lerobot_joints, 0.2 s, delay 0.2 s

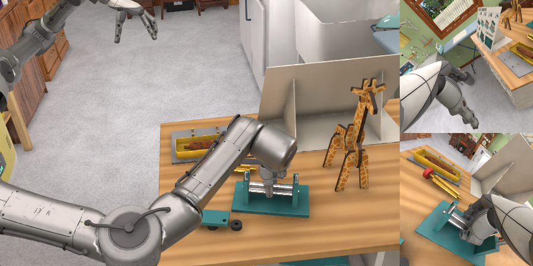R joints 67 40 -50 75 89 -66 -28, 765 -126 40, 0 0 -100, 37 93 0, 21, tips 15 32 134, 26 68 135, 7 69 135, -11 46 60. L joints 15 82 22 130 82 -96 40, 490 464 266, 0 0 -100, -100 0 0, 104, tips 9 10 133, 25 -112 135, 6 -113 135, -11 -113 131. Torso joints 643. Camera 510 -903 758, 10 83 -55, 98 -17 -8
{"right_j1.pos": 66.6, "right_j2.pos": 39.5, "right_j3.pos": -50.4, "right_j4.pos": 75.1, "right_j5.pos": 89.3, "right_j6.pos": -66.3, "right_j7.pos": -27.8, "right_grip.pos": 20, "right_thumb_x.pos": 15.5, "right_thumb_y.pos": 31.8, "right_thumb_z.pos": 133.8, "right_index_x.pos": 25.9, "right_index_y.pos": 68.3, "right_index_z.pos": 135.1, "right_middle_x.pos": 7.3, "right_middle_y.pos": 69.0, "right_middle_z.pos": 134.8, "right_ring_x.pos": -10.8, "right_ring_y.pos": 46.3, "right_ring_z.pos": 60.2, "left_j1.pos": 15.0, "left_j2.pos": 81.7, "left_j3.pos": 22.3, "left_j4.pos": 129.7, "left_j5.pos": 81.9, "left_j6.pos": -95.7, "left_j7.pos": 39.9, "left_grip.pos": 100, "left_thumb_x.pos": 8.8, "left_thumb_y.pos": 9.9, "left_thumb_z.pos": 133.1, "left_index_x.pos": 24.9, "left_index_y.pos": -112.5, "left_index_z.pos": 134.8, "left_middle_x.pos": 6.5, "left_middle_y.pos": -112.6, "left_middle_z.pos": 135.3, "left_ring_x.pos": -11.4, "left_ring_y.pos": -113.3, "left_ring_z.pos": 131.3, "t1.pos": 642.7}

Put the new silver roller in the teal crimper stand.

{"right_j1.pos": 66.4, "right_j2.pos": 39.5, "right_j3.pos": -50.4, "right_j4.pos": 75.2, "right_j5.pos": 89.3, "right_j6.pos": -66.2, "right_j7.pos": -27.9, "right_grip.pos": 5, "right_thumb_x.pos": 15.5, "right_thumb_y.pos": 55.6, "right_thumb_z.pos": 125.8, "right_index_x.pos": 23.4, "right_index_y.pos": 56.8, "right_index_z.pos": 131.9, "right_middle_x.pos": 6.5, "right_middle_y.pos": 59.0, "right_middle_z.pos": 130.1, "right_ring_x.pos": -10.8, "right_ring_y.pos": 45.9, "right_ring_z.pos": 60.4, "left_j1.pos": 14.9, "left_j2.pos": 81.7, "left_j3.pos": 22.4, "left_j4.pos": 129.7, "left_j5.pos": 81.9, "left_j6.pos": -95.7, "left_j7.pos": 39.9, "left_grip.pos": 100, "left_thumb_x.pos": 8.8, "left_thumb_y.pos": 9.9, "left_thumb_z.pos": 133.1, "left_index_x.pos": 24.9, "left_index_y.pos": -112.5, "left_index_z.pos": 134.8, "left_middle_x.pos": 6.5, "left_middle_y.pos": -112.6, "left_middle_z.pos": 135.3, "left_ring_x.pos": -11.4, "left_ring_y.pos": -113.3, "left_ring_z.pos": 131.3, "t1.pos": 642.9}
